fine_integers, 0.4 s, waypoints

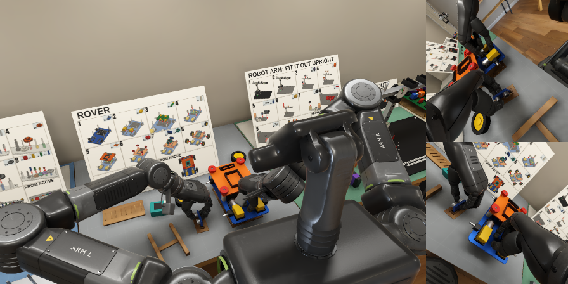R 329 -10 65, 0 0 -100, 99 15 0, 0, tips 13 36 124, 16 58 125, 6 44 74, -9 40 67, -21 39 60. L 367 130 28, 0 -1 -100, 1 100 -1, 10, tips 16 -34 124, 23 -59 125, 6 -59 125, -9 -40 64, -21 -39 57. Base. Camera -156 249 758, 73 -23 -64, -30 -95 0
32863,-1020,6455,20449,23844,78,0,1328,3619,12417,1578,5834,12511,607,4374,7437,-943,4016,6653,-2126,3947,5972,36735,13014,2830,117,31407,-103,1031,1550,-3375,12390,2337,-5927,12531,618,-5885,12501,-949,-3980,6382,-2106,-3911,5730,0,0,0

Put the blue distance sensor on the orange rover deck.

32826,-1089,5895,20456,23858,-6,310,1529,3424,12519,1486,6005,12574,583,4356,7422,-949,4025,6653,-2108,3943,5970,36704,12979,3097,116,31414,-102,0,1727,-4985,11857,2256,-5115,12231,553,-4985,12186,-944,-3989,5900,-2030,-3915,5433,-2,-1,-3
